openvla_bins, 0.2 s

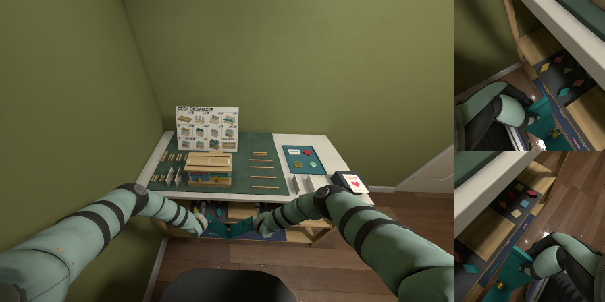R 122 376 778, -61 28 74, 77 46 45, 1, tips 13 32 104, 18 46 105, 3 46 105. L -91 370 784, 61 27 74, 77 -42 -48, 1, tips 13 -32 104, 17 -46 105, 3 -46 104. Base. Camera 1544, 0 -73 -68

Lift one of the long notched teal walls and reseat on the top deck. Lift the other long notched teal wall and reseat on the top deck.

128 120 119 129 127 129 0 128 128 128 128 128 128 128 128 128 128 120 119 129 127 129 0 128 128 128 128 128 128 128 128 128 128 128 128
